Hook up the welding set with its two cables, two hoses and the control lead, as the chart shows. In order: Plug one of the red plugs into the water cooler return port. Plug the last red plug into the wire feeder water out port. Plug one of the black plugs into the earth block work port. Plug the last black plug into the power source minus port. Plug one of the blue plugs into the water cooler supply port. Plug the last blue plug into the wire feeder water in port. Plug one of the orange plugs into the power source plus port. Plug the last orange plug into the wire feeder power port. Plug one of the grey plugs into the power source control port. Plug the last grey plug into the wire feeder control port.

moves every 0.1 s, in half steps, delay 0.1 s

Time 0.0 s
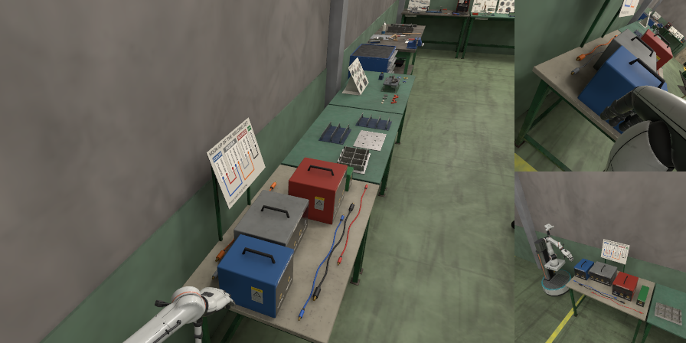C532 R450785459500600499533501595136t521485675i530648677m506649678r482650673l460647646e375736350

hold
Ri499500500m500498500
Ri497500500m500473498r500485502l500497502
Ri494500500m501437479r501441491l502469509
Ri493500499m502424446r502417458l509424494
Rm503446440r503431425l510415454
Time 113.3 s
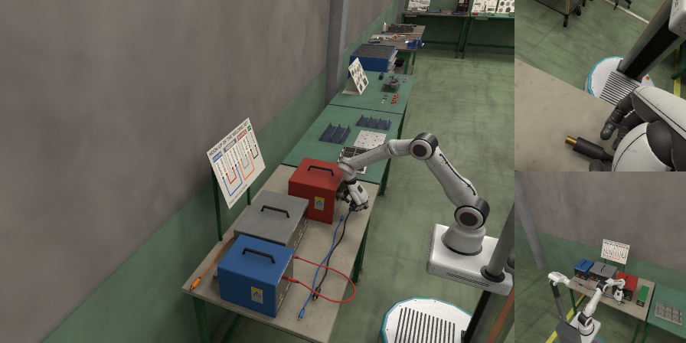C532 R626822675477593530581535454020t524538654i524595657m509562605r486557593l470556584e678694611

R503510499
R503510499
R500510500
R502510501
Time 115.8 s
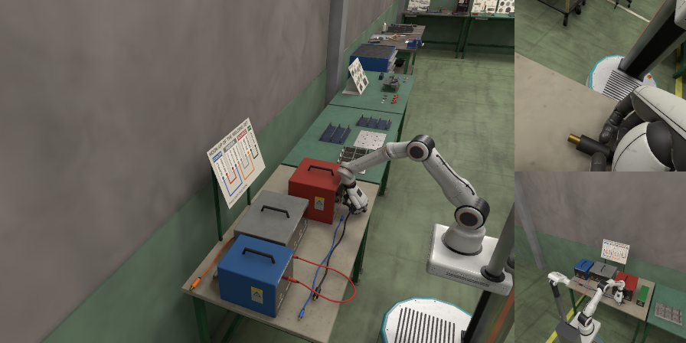C532 R626828675477593530581535454006t525547653i526587654m509562597r486557587l470557578e676697613

R505500502t502519492i503483493m500500496r499501496l500501497
R511498505m500500496r500501496l500501497
R519498506t502520491i502482492m500501496r500501497l500501497
R526498510r500502498
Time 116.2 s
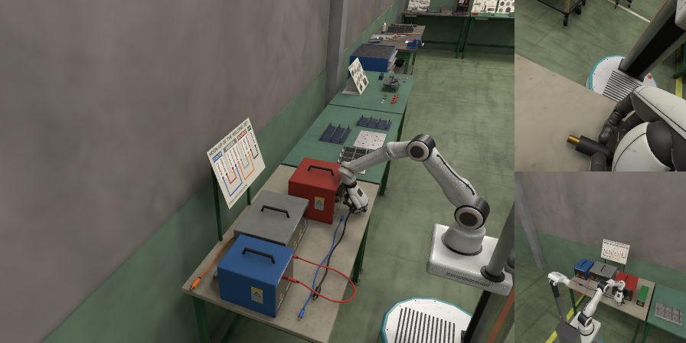C532 R628828675477593530581535454005t525547654i526586655m509562592r486558582l470558574e677697613

R528498510
R522500510m500502499r499502498l500501499
R515500507
hold
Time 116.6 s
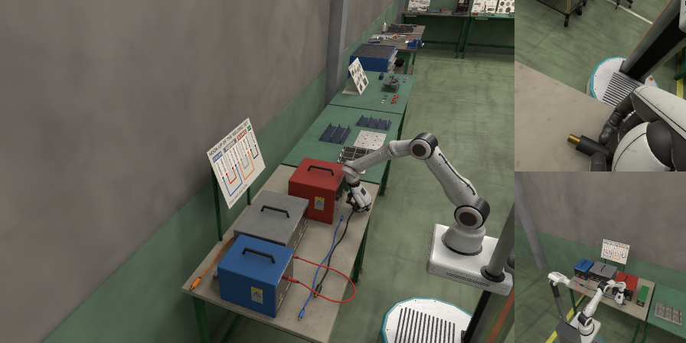C532 R632828677477593530581535454006t525547654i525586656m509564590r486560580l469559573e679695614

hold
hold
R505500504
R511498509500502500500
R518498519
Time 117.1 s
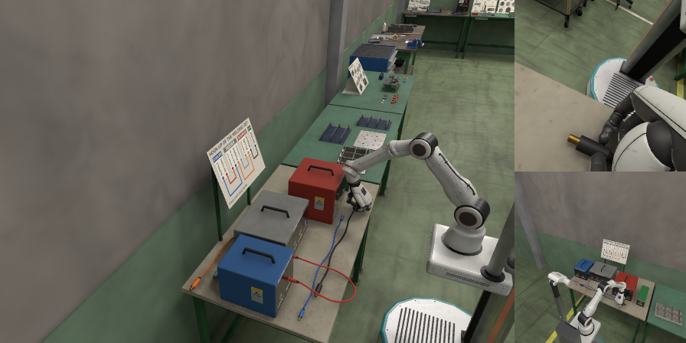C532 R633828678477593530581535454007t525547654i525586656m509564589r486560580l469560572e679695614

R522496525499502497500
R527496534499504497500
R530496540499504497500
R538496548498506495500
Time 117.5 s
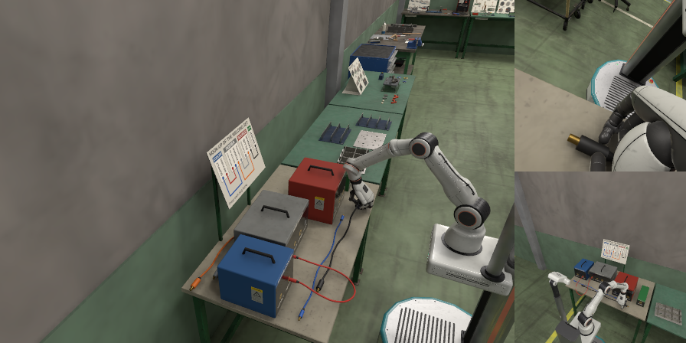C532 R638827684479593530581533451006t525548654i525587656m509564589r486560580l469560572e681696617

R540494553498506495500
R539496555497504492500
R536496556496500489500
R536498558496500489500
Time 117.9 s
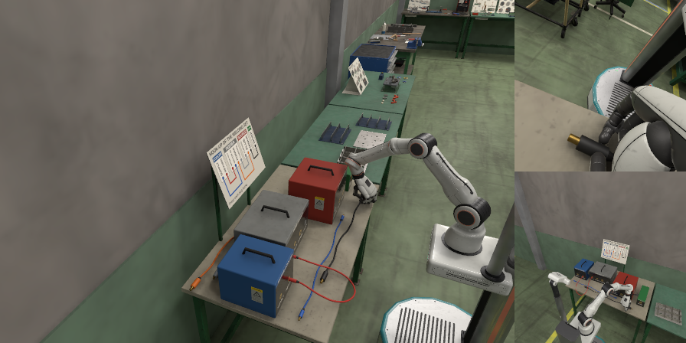C532 R647827695485595527581528448006t525548654i525587656m509564589r486560580l469560572e683700623

R535498559496500489500
R533498559496500489500
R533498559497500488500
R533500559497500488500
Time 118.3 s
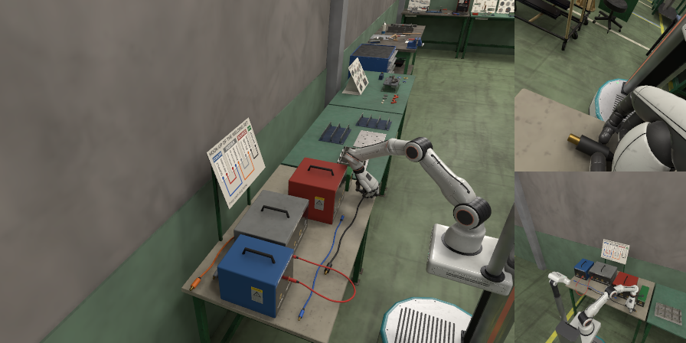C532 R655827708492597523583519447006t525548654i525587656m509564589r486560580l469560572e683709631

R528502556495498487500
R524502550497496488500
R518500543499496488500
R515500535498496490500
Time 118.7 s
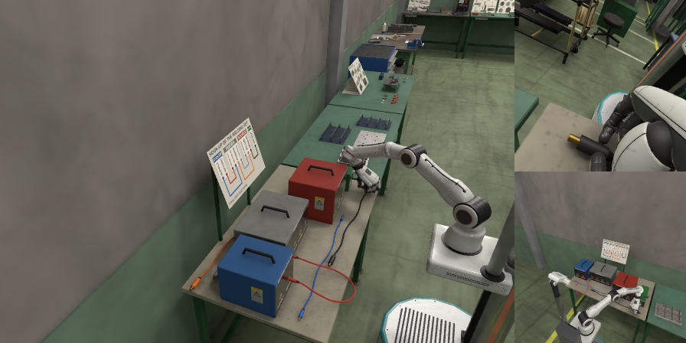C532 R661827720501598518585509448006t525548654i525587656m509564589r486560580l469560572e682722639

R513500525499498493500
R508500517500498496500
R505498509t501515493i503485493r500501500
R503500503501500498500t500505498i501495498
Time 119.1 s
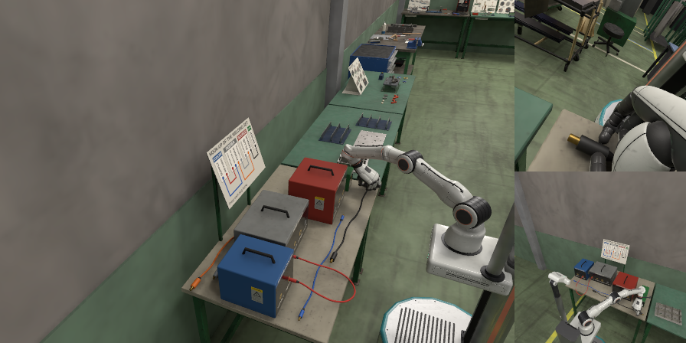C532 R663828725505599516586504449006t525548654i525587656m509564589r486560580l469560572e682732643

Rt500499500i500501500r500499500
Rt500498500r500499500
Rt500497500i499503500
Rt500495500i499504500m500499502r500500502l500499502
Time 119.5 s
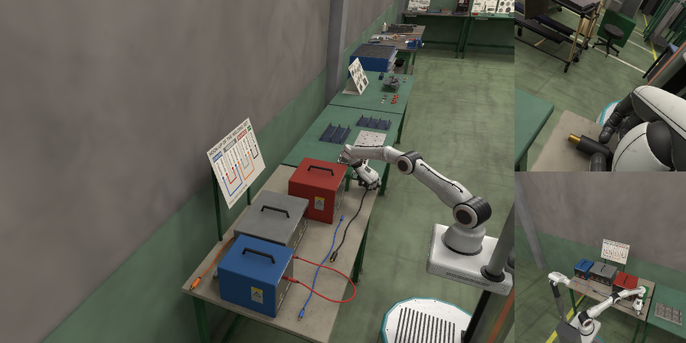C532 R664828725506598516586503449008t525547654i525587656m509564589r486560580l469560572e681734643

Rm500499508r500497504
Rm500499508r500498508l501497507
R500498496t500498500i500501500m500500509r500499506l501499504
R500504491500500496500t499495500i499504500m500499507r500500504l501498507
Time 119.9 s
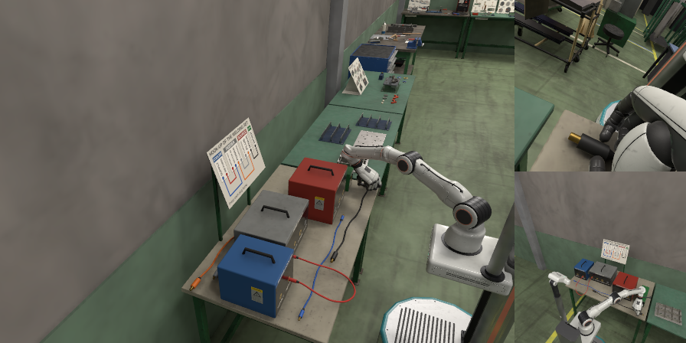C532 R664828725506598516586503449013t525542654i524591656m509563597r486557586l469557577e681734643

R500510489497500492500m500500503r500500503l501499506
R500510491m500500503r500500503l501498504
Rt500499501i500501500m500500503r500500503l500500502
Rm500499503r500500503l500500501
